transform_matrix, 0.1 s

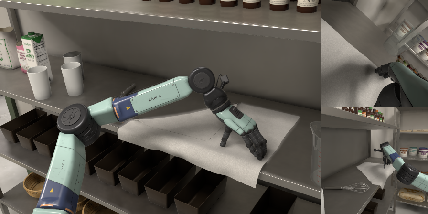R 590 202 14, 1 -2 -100, 76 -65 2, 96, tips 15 -13 123, 21 106 124, 4 107 125, -13 107 122, -28 101 104. Camera 245 -662 640, 12 88 -46, 98 -17 -8
matrix: 0.646 0.764 0.011 0.590 0.764 -0.645 -0.020 0.202 -0.008 0.021 -1.000 0.014; gripper: 0.096; thumb: 0.015 -0.013 0.123; index: 0.021 0.106 0.124; middle: 0.004 0.107 0.125; ring: -0.013 0.107 0.122; little: -0.028 0.101 0.104

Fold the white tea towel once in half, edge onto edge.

matrix: 0.626 0.780 0.007 0.594 0.780 -0.626 -0.006 0.196 0.000 0.009 -1.000 0.007; thumb: 0.014 -0.009 0.123; middle: 0.004 0.106 0.127; ring: -0.013 0.107 0.121; little: -0.028 0.104 0.103
